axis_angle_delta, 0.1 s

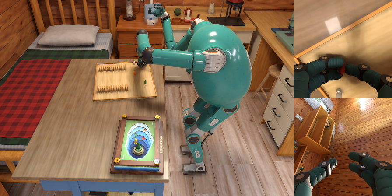R 381 -382 1189, 40 73 56, -88 12 47, 20, tips 0 -20 145, 12 18 147, -12 18 147. L 447 -142 858, 0 0 -100, 40 92 0, 1, tips 0 11 129, 12 -7 130, -12 -8 130. Base. Camera 375 1360 1765, 2 -78 -62, -100 -3 0

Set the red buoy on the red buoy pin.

right position: 0.0 0.0 0.0; gripper: 2.1; index: 0.0 0.0 0.0; middle: 0.0 0.1 0.0
left position: 0.0 0.3 1.8; rotation: -0.04 -0.03 1.00 0.3; gripper: 0.0; thumb: 0.0 -0.2 -0.1; index: 0.0 0.1 -0.1; middle: 0.0 0.2 -0.1
base: 0.0 0.0 0.0
